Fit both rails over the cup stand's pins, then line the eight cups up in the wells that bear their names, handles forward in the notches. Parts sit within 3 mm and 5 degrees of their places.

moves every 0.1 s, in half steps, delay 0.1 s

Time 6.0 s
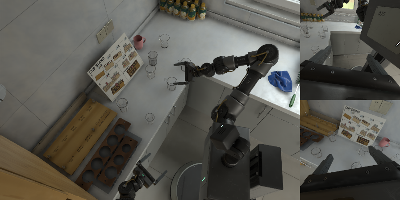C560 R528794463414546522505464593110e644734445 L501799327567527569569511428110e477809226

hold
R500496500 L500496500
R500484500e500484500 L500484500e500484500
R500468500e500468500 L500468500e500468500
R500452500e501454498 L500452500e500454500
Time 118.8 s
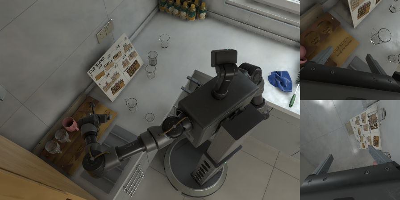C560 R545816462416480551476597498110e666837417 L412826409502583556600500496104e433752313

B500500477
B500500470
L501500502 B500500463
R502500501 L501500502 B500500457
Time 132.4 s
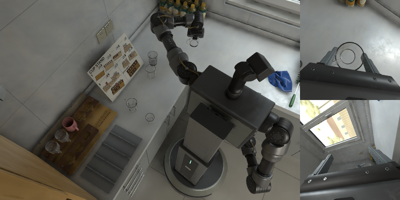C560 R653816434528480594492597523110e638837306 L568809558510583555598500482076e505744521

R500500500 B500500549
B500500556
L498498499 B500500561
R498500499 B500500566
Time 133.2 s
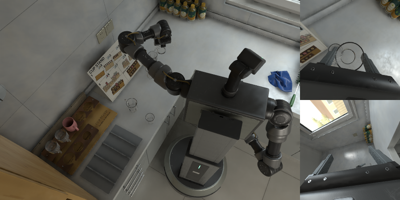C560 R627816457491480598484597518110e660837331 L504809540489583555598500519076e460744485

B500500581
B500500584
B500500584
R501500498 B500500582
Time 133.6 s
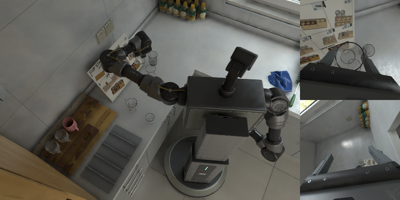C560 R606816466467480592480597514110e669837352 L466809516476583550590500543076e437744451

B500500582
B500500579
B500500578
B500500575
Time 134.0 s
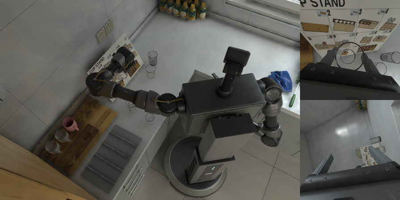C560 R581816470443480580477597508110e673837380 L433809479463583542575500566076e422744404

B500500569
B500500565
B500500561
L502498501 B500500555
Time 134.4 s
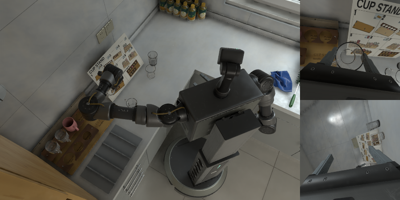C560 R565816468430480568476597503110e672837394 L417809451456583535562500579076e420744379

B500500549
R502500501 L501498502 B500500543
B500500535
B500500528
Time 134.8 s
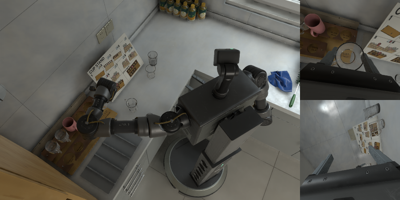C560 R553816465421480558476597500110e669837408 L408809427452583528550500587076e422744354

B500500521
R502500501 L502498501 B500500513
R504500501 L503498503
hold
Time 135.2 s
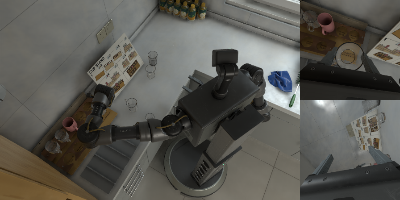C560 R548816463418480553476597499110e667837414 L406809417450583525545500589076e424744344

hold
R500500500
hold
hold
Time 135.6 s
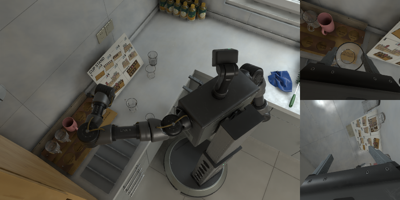C560 R548816464418480553476597498110e667837414 L406809418450583525545500589076e424744344

hold
hold
L493498502500494500500
L484498506500488500500e499490518
L472498510500480500500e499480537
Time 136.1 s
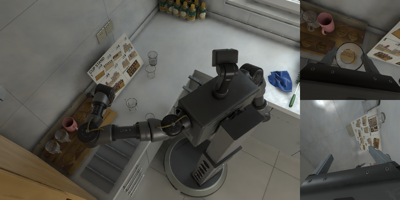C560 R548816463418480553476597499110e667837414 L406809418450583525544500590076e424744345

L462498514500474500500e500474548
L455498518499468502500e500472554
L451498517499464502500e502476563
L451500517500462500500e504476568
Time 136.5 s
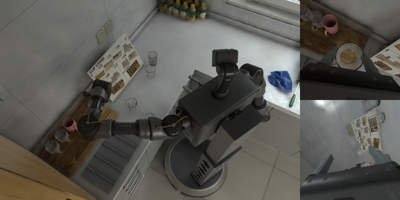C560 R548816463418480553476597499110e667837414 L399809421447583516528500596076e423739353

L451502518500462500500e507476567
L451506518499462502500e511476574
L451508518499464502500e513480575
L451514518500462500500e516486578
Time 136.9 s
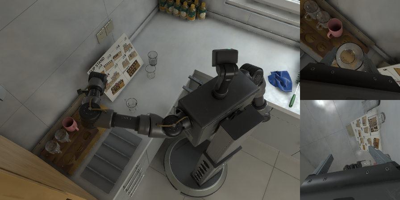C560 R548816463418480553476597499110e667837414 L388810424445583501501500600076e425735367

L451520517500462500500e517498581
L453526517499464502500e519514583
L456530516499468502500e519528577
L462534514500472500500e518536570
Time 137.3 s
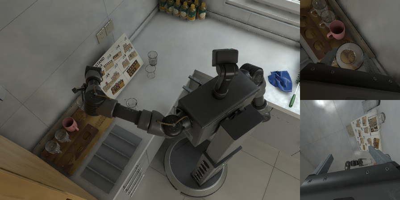C560 R548816463418480553476597499110e667837414 L378814427446583486475500597076e428734383

L471534512500476500500
L481528509501484502500
L488522505499490502500
L494510500500494500500
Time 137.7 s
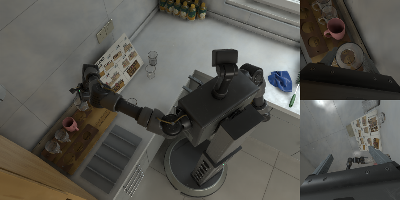C560 R548816464418480553476597498110e667837414 L371821430449583477459500591076e431742396

hold
hold
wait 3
L501498498
hold
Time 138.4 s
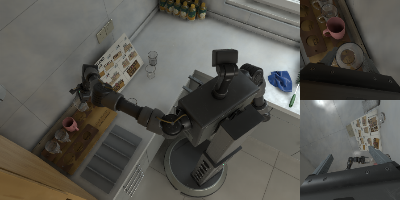C560 R548816463418480553476597499110e667837414 L370823430450583476457500590076e432743398

hold
hold
L491498487
L481502473
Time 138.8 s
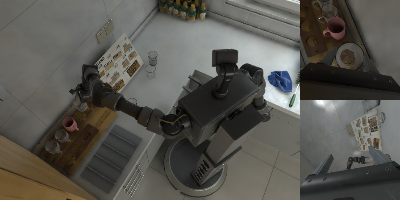C560 R548816463418480553476597499110e667837414 L370823430450583476457500590076e432743398

L472512456
L469524449
L475536457
L485544474
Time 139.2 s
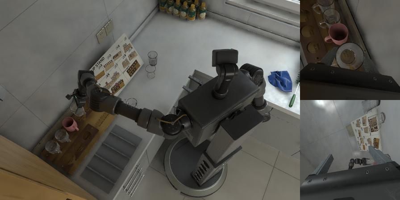C560 R548816463418480553476597499110e667837414 L365826421450583476457500590076e429745392

L493544489
L499538498
L502532501
L502530499
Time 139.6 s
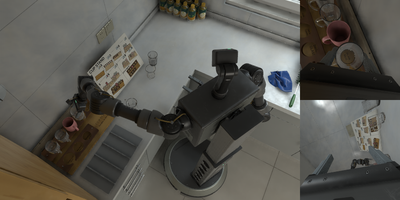C560 R548816464418480553476597498110e667837414 L363835419450583476457500590076e429750391

L500526500
L500522500
L502512501
L502504501
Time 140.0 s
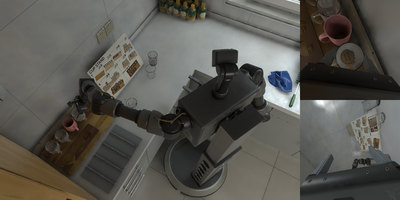C560 R548816463418480553476597499110e667837414 L363841419450583476457500590076e429755392

hold
hold
hold
L504502501
L504504499
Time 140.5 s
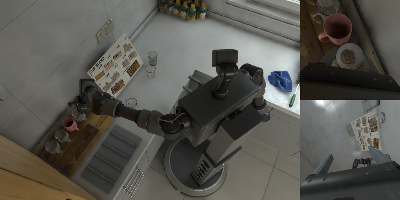C560 R548816463418480553476597499110e667837414 L363841419450583476457500590076e429755392

L504506499
L502506501
L502506501
L500506500500500500514
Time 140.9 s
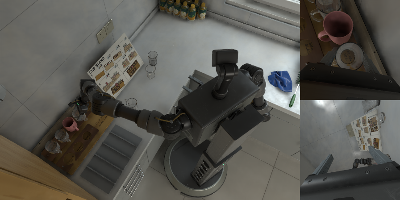C560 R548816463418480553476597499110e667837414 L364843419450583476457500590076e429756392

L500502500500500500512
hold
hold
hold
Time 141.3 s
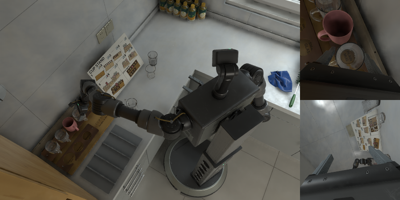C560 R548816463418480553476597499110e667837414 L364843419450583476457500590088e429757393

hold
L508488502
L513474506
L520460510
L526452510500500500516
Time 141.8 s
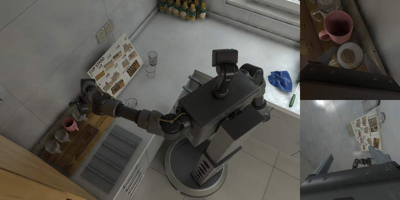C560 R548816463418480553476597499110e667837414 L365840420450583476457500590088e429753391

L540442514500506500500
L556438517500514500500
L566454516499524502500
L572478509498534501500
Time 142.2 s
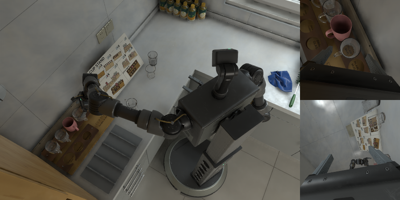C560 R548816464418480553476597499110e667837414 L372830422448583478461500592104e428746387

L573496507498540501500
L573502507500540500500
L572502509500540500500
L575502508500540500500
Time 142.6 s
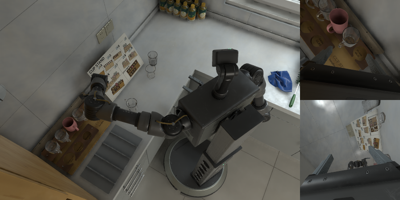C560 R548816463418480553476597499110e667837414 L389827425443582494489500599104e425741376

L575500508499540502500
L575500508499540502500
L572502509500540500500
L574502512500542500500
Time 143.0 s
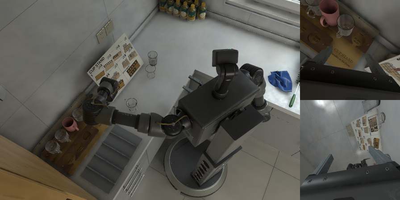C560 R548816463418480553476597499110e667837414 L402827426442581508514500599104e424741372

L571500515500542500500
L568500518500540500500
L562500523502540501500
L558500528502540501500
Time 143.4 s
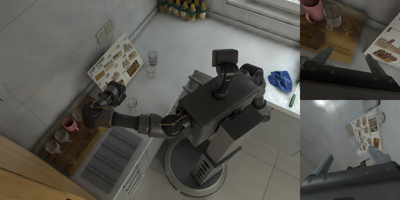C560 R548816463418480553476597499110e667837414 L416827429446581524542501591104e424742369

L555500533501540502500
L549500538501540502500e498508491
L547500546502540501500e498506491
L541500550502540501500
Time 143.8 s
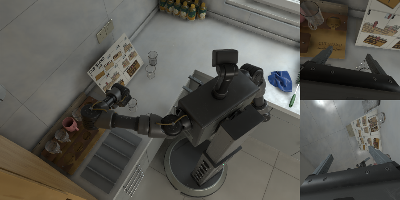C560 R548816463418480553476597499110e667837414 L428827436454580539565501576104e423744367

L538500555502540501500
L533500558502540501500
L529498563502542499500
L525498568502542499500
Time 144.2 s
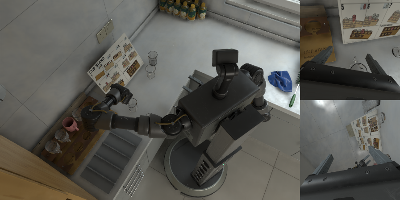C560 R548816463418480553476597499110e667837414 L435827447466579551584501555104e423746367

L522498572502542501500
L522500572502540501500
L522500572502540499500
L522498572502540499500
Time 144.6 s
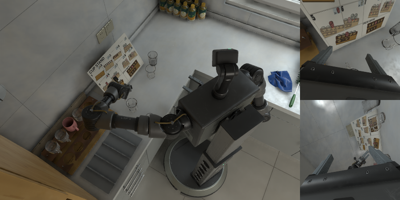C560 R548816463418480553476597499110e667837414 L441827462484579560597501525104e423750371

L523498568502542499500e506502535
L526498564502542499500e508496542
L528500561502540501500e509502545
L530500559502540501500e511502545
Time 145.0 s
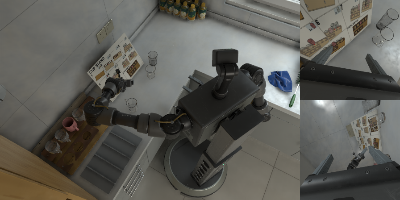C560 R548816463418480553476597499110e667837414 L445827474500578562600500500104e424750377

L534500554502540499500
L535498550502540499500
L537498549502540499500
L540500546502540499500
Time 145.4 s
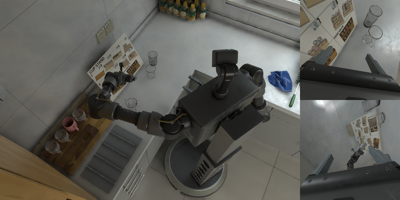C560 R548816463418480553476597498110e667838414 L452827486518577561596500472104e427750386

L544500542502540499500
L545500539502540501500
L548502535502540501500
L548502533501540498500
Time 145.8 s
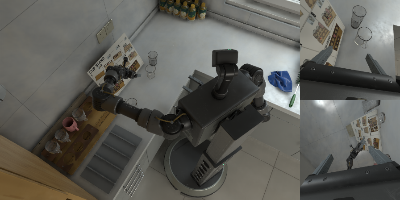C560 R548816463418480553476597499110e667837414 L460827495535576554584500446104e431751398

L549502532501538498500
L546500528501536498500
L541500525500532500500
L532500520500526500500
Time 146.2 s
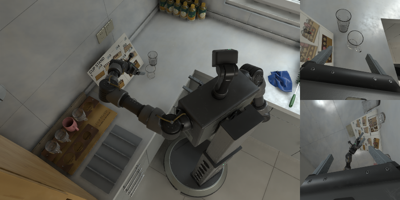C560 R548816463418480553476597499110e667837414 L470828501549576543566500425104e438751410

L523500513502518501500
L516500509502512499500
L507500504500508500500
L502500501
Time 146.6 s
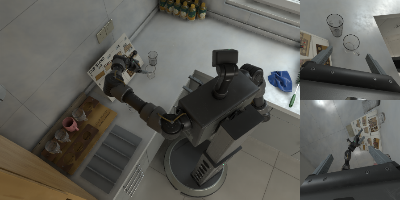C560 R548816464418480553476597498110e667837414 L475828504555575536555500416104e444751417

L500500500500500500500
hold
hold
hold
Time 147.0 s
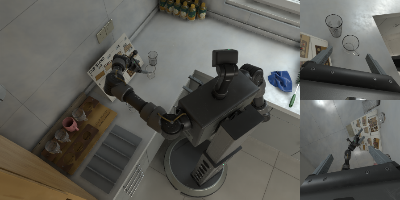C560 R548816463418480553476597499110e667837414 L475828505556575535554500416104e444751418

L509510505
L520524510
L535540517500498500500
L541548523
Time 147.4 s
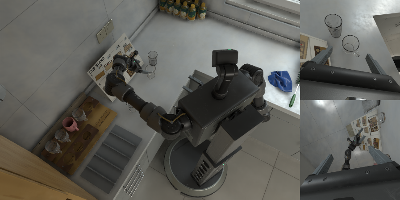C560 R548816463418480553476597499110e667837414 L477830505556575535553500416104e445753419

L544556526
L544556526
L537550524
L530540519500498500500
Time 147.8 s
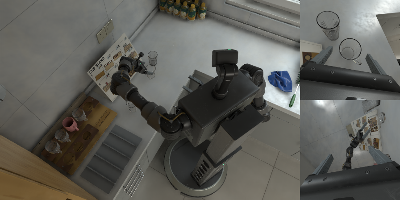C560 R548816463418480553476597499110e667837414 L486841510555575536554500416104e451761425

L521528513
L514518508
L507510504
hold
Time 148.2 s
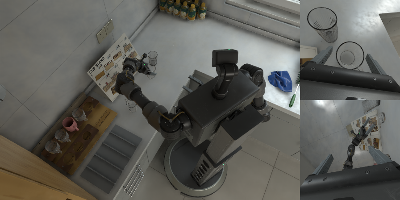C560 R548816463418480553476597498110e667837414 L490847514555575536555500416104e456766429

hold
L500498500500500500460
L500498500500500500460
L500500500500500500460
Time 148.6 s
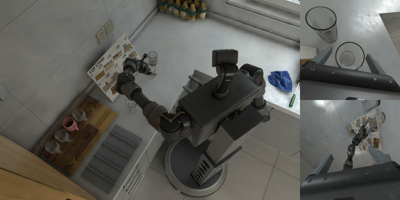C560 R548816463418480553476597499110e667837414 L491848514555575536555500416102e456766429

L500500500500500500460
L500500500500500500460
L498500499499500502490
L498500499500500500490
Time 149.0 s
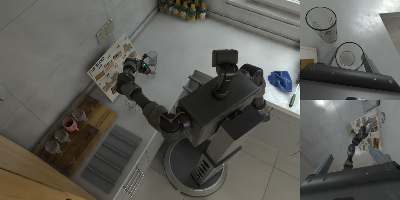C560 R548816463418480553476597499110e667837414 L491848514555575536555500416077e456766429

L500500500500500500490
hold
hold
L500500500
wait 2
L500486500
L498468499
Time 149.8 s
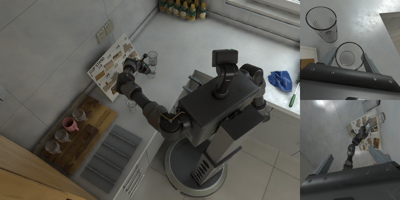C560 R548816463418480553476597499110e667837414 L491848514555575536555500416077e456766429

L492444500500496500500
L481430494500490500500
L457428489500478500500
L436440485500470500500
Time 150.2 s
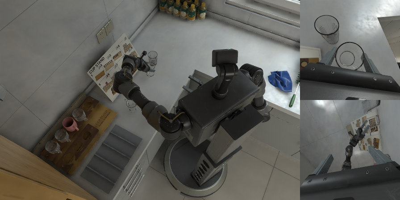C560 R548816464418480553476597498110e667837414 L488836513553576539559500419077e450757424

L424450483501466498500
L426456484501466498500
L437462487500468500500
L451470489500474500500
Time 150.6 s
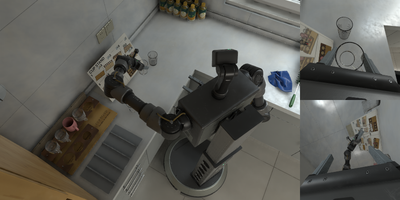C560 R548816463418480553476597499110e667837414 L473827510543575550576500435077e441752413

L465478491500482500500
L475486492500490500500
L486492498500494500500
L494496498
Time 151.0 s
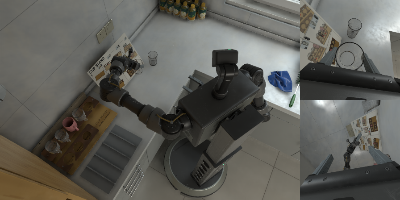C560 R548816463418480553476597499110e667837414 L467823508537575555583500444077e438751410

L500498500
hold
hold
B500500505
B500500517
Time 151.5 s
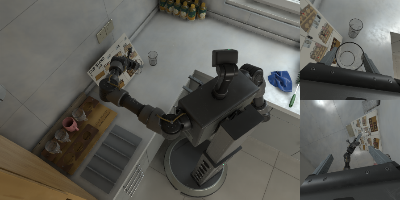C560 R548816464418480553476597499110e667837414 L466823508536575555584500445077e438751409

B500500535
L497498495 B500500550
R497500497 L495498494 B500500560
B500500564
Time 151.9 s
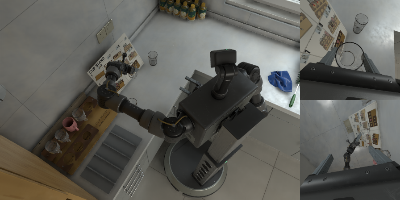C560 R541816460413480545476597496110e663837422 L455823497531575558589500453077e436751396

B500500561
B500500551
B500500537
B500500519
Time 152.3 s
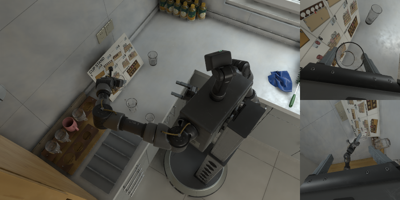C560 R526816451406480529477597492110e654838436 L435823472520575563595500470077e435751369

L503498503
R503500503
hold
L500498500
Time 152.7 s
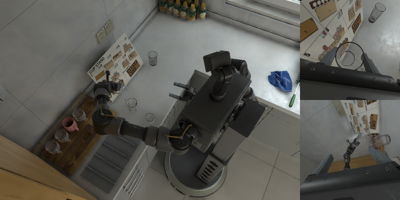C560 R524816450405480526477597491110e652838438 L432823467518575563596500473077e435751364

hold
hold
hold
L499498498
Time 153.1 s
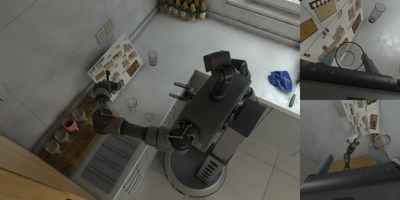C560 R524816450405480526477597491110e652837439 L432823467518575563596500473077e436751365

L486498490500494500500
L472498477500486500500
L453498461500478500500
L437498447500470500500
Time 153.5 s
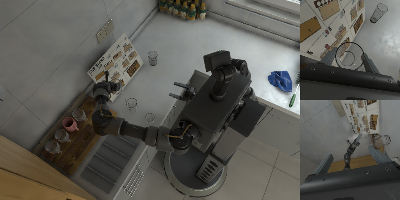C560 R524816450405480526477597491110e652837439 L430823466515575564597500478077e435751362

L426498440500466500500
L424498439500464500500
L431498446500468500500
L443498453500474500500
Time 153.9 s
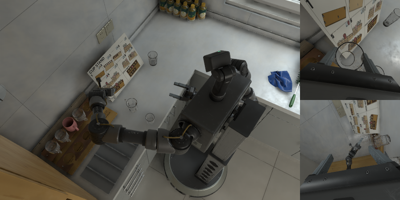C560 R524816450405480526477597491110e652837439 L414823453498575566600500503077e432752348

L460498467500480500500
L473498477500486500500
L487498488
hold
